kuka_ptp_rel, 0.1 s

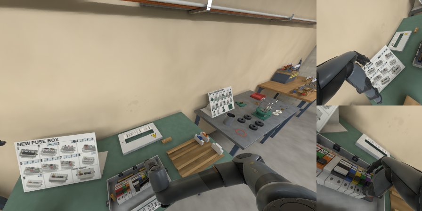R joints 34 46 -86 116 -2 -71 94, 428 -43 923, 1 1 -100, 100 8 1, 24, tips 16 18 123, 26 73 125, 6 45 63, -14 42 57. L joints -21 73 49 122 91 -84 2, 429 466 1302, 0 0 -100, -97 26 0, 96, tips 17 13 122, 29 -106 123, 6 -107 125, -18 -107 121. Torso joints 832. Base. Head -14 34. Camera 134 -21 1605, 80 -20 -56, -25 -97 0

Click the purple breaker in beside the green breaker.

R: PTP_REL {A1 -0.08, A2 -0.11, A3 -0.03, A4 -0.33, A5 -0.08, A6 0.23, A7 0.03}
R: GRIP(8.7)
L: PTP_REL {A1 0.04, A2 0.09, A3 -0.10, A4 -0.09, A5 0.01, A6 0.05, A7 0.00}
